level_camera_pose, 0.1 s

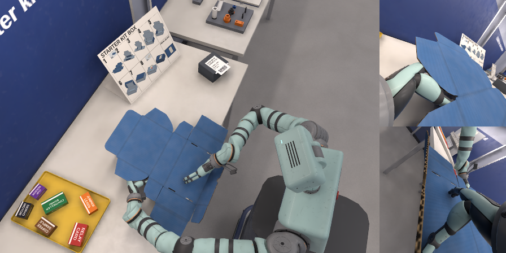R 41 1337 544, -33 94 13, -82 -21 -54, 81, tips 13 -31 89, 17 110 90, 3 111 90. L -199 1283 534, 53 28 80, 84 0 -55, 81, tips 12 10 103, 18 -89 104, 3 -90 105. Base. Camera 2137, 0 86 51, 100 0 0
R510834386467594513418479446081t500500500i500500500m500500500 L450821384553528580584500445081t500500500i500500500m500500500 B500500500

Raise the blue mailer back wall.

R510835386477597508417485447081t500500501m501500500 Lt501500500
